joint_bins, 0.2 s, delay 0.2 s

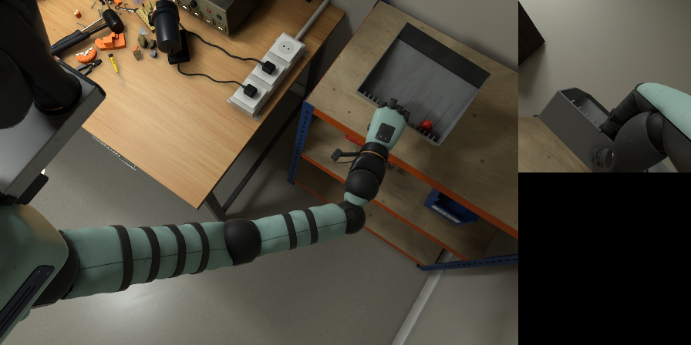R joints 43 41 51 -51 -5 -3, 685 -300 280, 76 6 -65, 64 16 76, 0, tips 15 36 124, 21 52 125, 5 49 123, -11 46 121, -30 55 109. Torso joints 401. Base. Camera 162 -283 1147, 23 17 -96, 56 -83 -2

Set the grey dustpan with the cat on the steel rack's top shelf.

128 128 128 128 128 128 0 128 128 128 128 128 128 128 128 128 128 128 128 128 128 128 128 151 103 128
